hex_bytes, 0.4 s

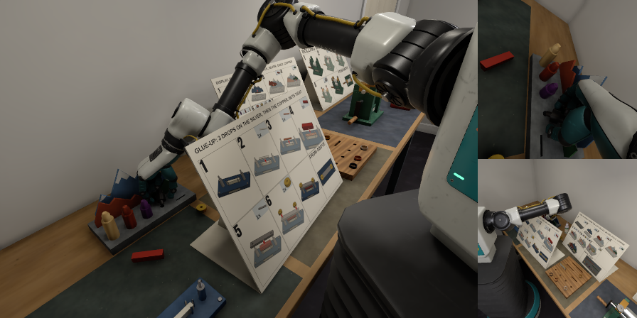R -219 424 523, -1 100 3, -94 0 -34, 19, tips 15 23 124, 16 71 125, 6 43 74, -10 40 66, -21 40 59. Base. Camera 1345, -2 52 85, 100 4 0

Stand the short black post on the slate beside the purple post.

7FC80780A800800800DC280082F8008027CD801800800800800800800800800800800800800
